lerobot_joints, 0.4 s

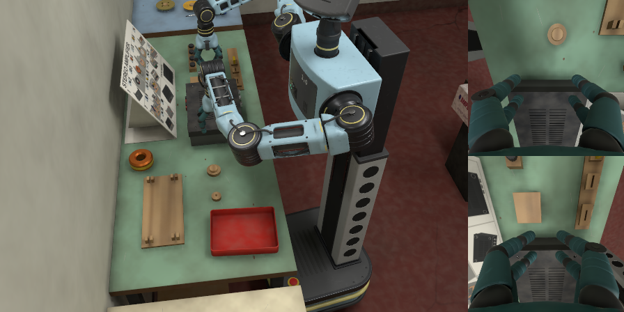R joints 66 114 -79 118 94 -76 -166, 292 -508 955, 0 0 -100, -99 17 0, 31, tips 18 -23 131, 19 24 131, -19 23 131, -19 -23 131. L joints 76 -12 -84 82 75 -97 -98, 346 -153 957, 0 0 -100, 98 -17 0, 76, tips 19 46 131, 19 -46 131, -19 -46 131, -19 46 131. Torso joints 720. Base. Camera 561 986 2030, -16 -67 -73, -96 27 -4
{"right_j1.pos": 66.4, "right_j2.pos": 114.2, "right_j3.pos": -78.8, "right_j4.pos": 117.8, "right_j5.pos": 93.6, "right_j6.pos": -76.2, "right_j7.pos": -166.0, "right_grip.pos": 28, "right_thumb_x.pos": 18.5, "right_thumb_y.pos": -23.5, "right_thumb_z.pos": 130.9, "right_index_x.pos": 18.6, "right_index_y.pos": 23.5, "right_index_z.pos": 131.3, "right_middle_x.pos": -18.6, "right_middle_y.pos": 23.3, "right_middle_z.pos": 130.9, "right_ring_x.pos": -18.6, "right_ring_y.pos": -23.0, "right_ring_z.pos": 130.8, "left_j1.pos": 76.1, "left_j2.pos": -11.6, "left_j3.pos": -83.5, "left_j4.pos": 81.7, "left_j5.pos": 75.0, "left_j6.pos": -96.9, "left_j7.pos": -98.4, "left_grip.pos": 68, "left_thumb_x.pos": 18.8, "left_thumb_y.pos": 46.2, "left_thumb_z.pos": 131.1, "left_index_x.pos": 18.6, "left_index_y.pos": -45.7, "left_index_z.pos": 131.1, "left_middle_x.pos": -18.6, "left_middle_y.pos": -45.6, "left_middle_z.pos": 131.2, "left_ring_x.pos": -18.6, "left_ring_y.pos": 45.8, "left_ring_z.pos": 130.9, "t1.pos": 720.0, "forward.pos": 0.0, "left.pos": 0.0, "turn_left.pos": 0.0}

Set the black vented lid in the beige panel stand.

{"right_j1.pos": 63.4, "right_j2.pos": 111.3, "right_j3.pos": -83.7, "right_j4.pos": 117.8, "right_j5.pos": 89.7, "right_j6.pos": -69.0, "right_j7.pos": -163.3, "right_grip.pos": 67, "right_thumb_x.pos": 18.5, "right_thumb_y.pos": -46.4, "right_thumb_z.pos": 131.0, "right_index_x.pos": 18.6, "right_index_y.pos": 46.2, "right_index_z.pos": 131.3, "right_middle_x.pos": -18.6, "right_middle_y.pos": 46.1, "right_middle_z.pos": 130.9, "right_ring_x.pos": -18.6, "right_ring_y.pos": -46.0, "right_ring_z.pos": 130.9, "left_j1.pos": 72.4, "left_j2.pos": -12.6, "left_j3.pos": -87.5, "left_j4.pos": 78.0, "left_j5.pos": 71.8, "left_j6.pos": -92.5, "left_j7.pos": -99.9, "left_grip.pos": 67, "left_thumb_x.pos": 18.8, "left_thumb_y.pos": 45.7, "left_thumb_z.pos": 130.5, "left_index_x.pos": 18.6, "left_index_y.pos": -45.9, "left_index_z.pos": 131.1, "left_middle_x.pos": -18.6, "left_middle_y.pos": -46.4, "left_middle_z.pos": 130.8, "left_ring_x.pos": -18.6, "left_ring_y.pos": 46.1, "left_ring_z.pos": 130.9, "t1.pos": 720.0, "forward.pos": 0.0, "left.pos": 0.1, "turn_left.pos": 0.0}
